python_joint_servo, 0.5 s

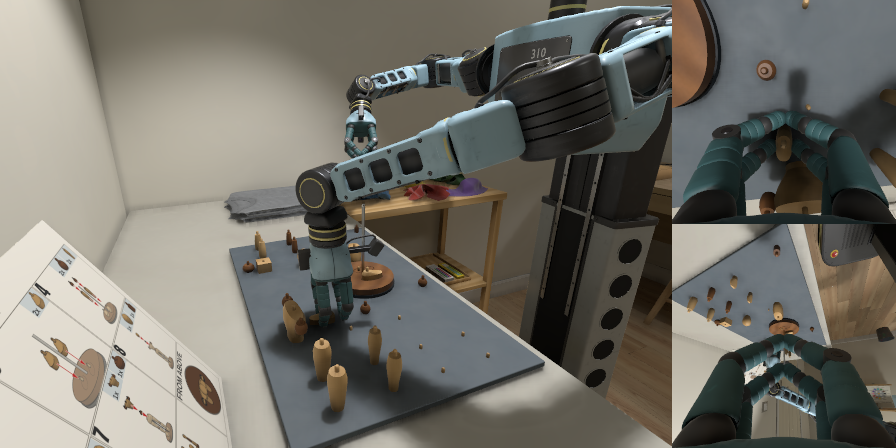R joints 60 99 -70 124 -54 56 25, 381 -263 1005, 16 65 -74, -97 24 0, 0, tips 19 -5 129, 19 5 130, -19 5 130, -19 -5 130. L joints 77 25 -102 67 -93 70 134, 542 153 811, -3 0 -100, -2 100 0, 0, tips 19 8 128, 19 -5 127, -19 -15 130, -19 15 130. Torso joints 720. Base. Camera 634 685 1165, -18 -93 -34, -98 19 -2
right.servo_j([1.047, 1.722, -1.214, 2.159, -0.937, 0.984, 0.437])
right.gripper.move(0.000)
right.move_thumb(0.019, -0.005, 0.129)
right.move_index(0.019, 0.005, 0.130)
right.move_middle(-0.019, 0.005, 0.130)
right.move_ring(-0.019, -0.005, 0.130)
left.servo_j([1.342, 0.441, -1.787, 1.161, -1.619, 1.222, 2.335])
left.gripper.move(0.000)
left.move_thumb(0.019, 0.008, 0.128)
left.move_index(0.019, -0.005, 0.127)
left.move_middle(-0.019, -0.015, 0.130)
left.move_ring(-0.019, 0.015, 0.130)
torso.move(0.720)
base.move(0.000, 0.000, 0.000)

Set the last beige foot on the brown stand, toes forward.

right.servo_j([1.047, 1.722, -1.214, 2.159, -0.938, 0.984, 0.438])
right.move_thumb(0.019, 0.012, 0.119)
right.move_index(0.019, -0.020, 0.113)
right.move_middle(-0.019, -0.021, 0.112)
right.move_ring(-0.019, 0.020, 0.113)
left.servo_j([1.347, 0.398, -1.792, 1.153, -1.628, 1.236, 2.010])
left.move_thumb(0.019, 0.006, 0.128)
left.move_index(0.019, -0.003, 0.126)
left.move_middle(-0.019, -0.002, 0.125)
left.move_ring(-0.019, 0.002, 0.125)
